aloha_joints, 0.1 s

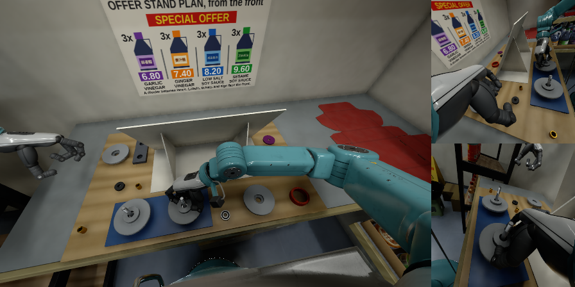R joints 59 28 -81 117 60 -54 31, 308 51 48, -33 18 -93, 49 87 0, 24, tips 16 20 107, 17 73 108, 6 45 63. L joints 36 52 -6 89 99 -100 -23, 419 340 164, -36 -30 -88, -64 77 0, 26, tips 16 -18 107, 17 -76 107, 6 -44 74. Torso joints 353. Base. Camera 130 -13 526, 65 -11 -75, -16 -99 0
[0.624, 0.916, -0.103, 1.554, 1.725, -1.749, -0.402, 0.28, 0.016, -0.018, 0.107, 0.017, -0.076, 0.107, 0.006, -0.044, 0.074, 1.024, 0.487, -1.407, 2.039, 1.039, -0.948, 0.534, 0.25, 0.016, 0.020, 0.107, 0.017, 0.073, 0.108, 0.006, 0.045, 0.063, 0.353, 0.000, 0.000, 0.000]

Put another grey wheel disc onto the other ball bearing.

[0.624, 0.916, -0.103, 1.554, 1.725, -1.749, -0.402, 0.27, 0.016, -0.018, 0.106, 0.017, -0.076, 0.107, 0.006, -0.044, 0.074, 1.025, 0.487, -1.407, 2.040, 1.040, -0.948, 0.535, 0.27, 0.015, 0.019, 0.106, 0.017, 0.075, 0.108, 0.006, 0.045, 0.063, 0.353, 0.000, 0.000, 0.000]
